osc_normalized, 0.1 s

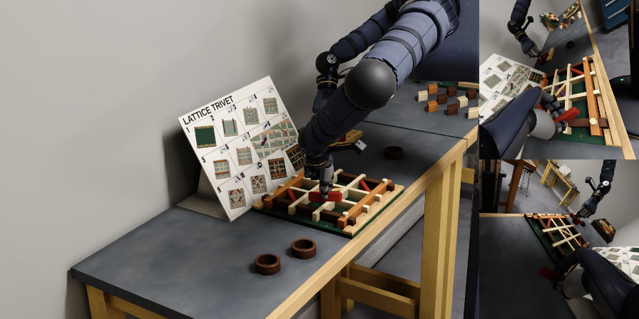R 353 -159 92, -1 6 -100, -15 99 6, 7, tips 15 37 124, 23 59 125, 6 59 125, -11 43 56, -22 41 51. L 300 231 91, 0 -6 -100, -13 99 -6, 7, tips 15 -36 124, 24 -58 125, 6 -57 125, -10 -43 55, -22 -42 51. Base. Camera -2 1783 866, 29 -87 -39, -95 -29 -6

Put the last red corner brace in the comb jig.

[0.004, 0.122, 0.002, -0.003, -0.001, 0.061, 1.00, 0.000, 0.000, 0.000, 0.000, 0.000, 0.000, 0.000, 0.000, 0.000, 0.000, 0.000, 0.000, 0.000, 0.000, 0.000, -0.027, -0.036, 0.000, 0.000, -0.003, 0.074, 1.00, 0.000, 0.000, 0.000, 0.000, 0.000, 0.000, 0.000, 0.000, 0.000, 0.000, 0.000, 0.000, 0.000, 0.000, 0.000, 0.000, 0.000, 0.000]
